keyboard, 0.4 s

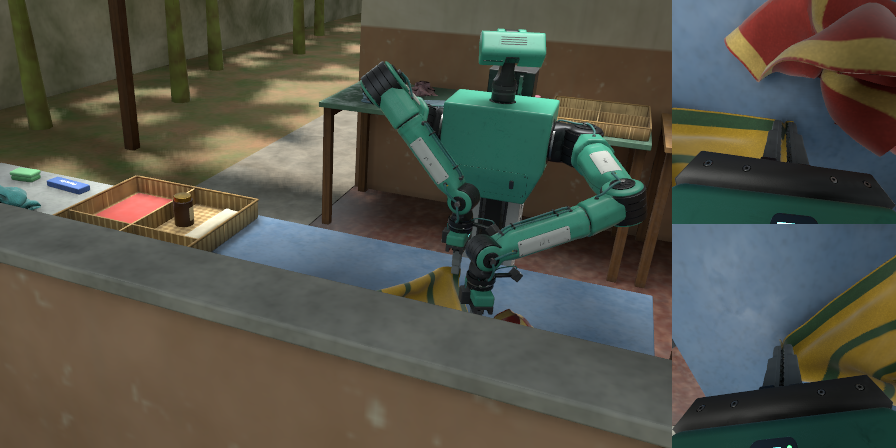R 353 844 1580, 0 100 0, -39 0 -92, 3. L 364 889 1354, -1 100 -1, 3 -1 -100, 8. Base. Camera 903, 1 41 91, 100 -2 0

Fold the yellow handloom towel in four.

L> a1 w3 x8
